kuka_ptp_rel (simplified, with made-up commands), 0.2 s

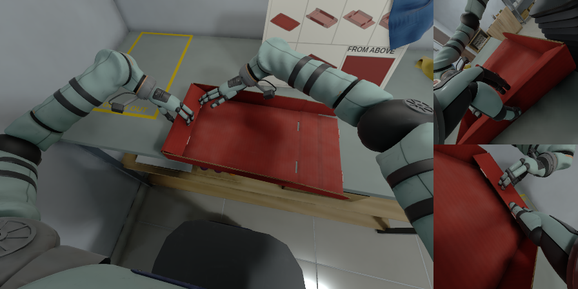R joints 89 22 -67 56 135 -71 -46, 569 86 795, -3 14 -99, -23 96 14, 23, tips 46 87 63, 23 120 81, 3 125 90. L joints 43 65 -24 107 134 -86 -32, 464 207 824, -1 -17 -99, 5 98 -17, 38, tips 13 -14 105, 18 -64 106, 3 -65 106. Torso joints 148. Base. Head 12 48. Camera 198 17 1237, 44 14 -89, 20 -98 -5

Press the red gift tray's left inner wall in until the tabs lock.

R: GRIP(19.9)
L: PTP_REL {A1 1.38, A2 0.42, A3 -1.47, A4 0.91, A5 -2.02, A6 -0.39, A7 2.13}
L: GRIP(34.3)
L: SET_thumb({thumb_x 0.0, thumb_y -1.4, thumb_z 0.0})
L: SET_index({index_x 0.0, index_y -2.4, index_z -0.9})
L: SET_middle({middle_x -0.1, middle_y -4.7, middle_z 0.2})
